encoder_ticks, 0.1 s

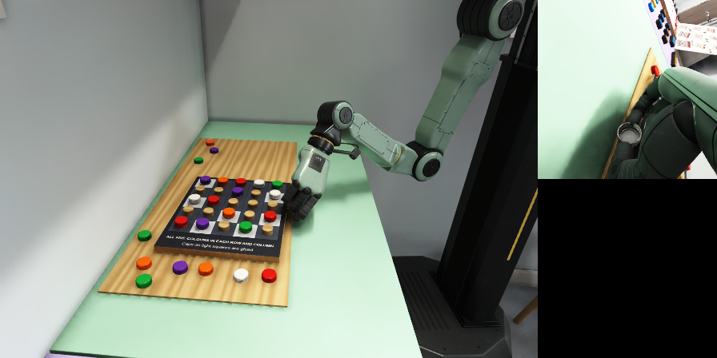R joints -17 11 116 22 -86 -66, 579 228 18, 46 -7 -89, 16 99 0, 13, tips 23 33 129, 24 78 130, 8 53 80, -13 50 71. Torso joints 539. Base. Camera 672 979 527, -4 -87 -48, -100 4 1
1854,2168,3364,2300,1066,1293,13,23,33,129,24,78,130,8,53,80,-13,50,71,539,0,0,2048

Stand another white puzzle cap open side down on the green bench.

1829,2109,3405,2253,1167,1248,11,22,34,128,24,75,129,8,53,80,-13,50,71,539,0,0,2048
